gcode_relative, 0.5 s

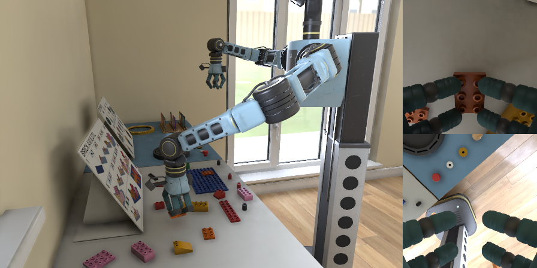R 421 -339 317, 0 0 -100, -34 -94 0, 22, tips 19 -19 109, 19 19 109, -19 20 109, -19 -20 109. L 498 395 34, 0 0 -100, 50 -86 0, 14, tips 19 15 108, 19 -16 108, -19 -15 108, -19 15 108. Base. Camera 336 1191 511, 10 -96 -27, -99 -10 -1

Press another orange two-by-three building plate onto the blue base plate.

T1 G91 G1 X0.0 Y0.0 Z0.0 A0.0 B0.0 C0.0 S22.1
T2 G91 G1 X-2.8 Y-61.2 Z8.3 A-0.3 B0.0 C-1.3 S0.0
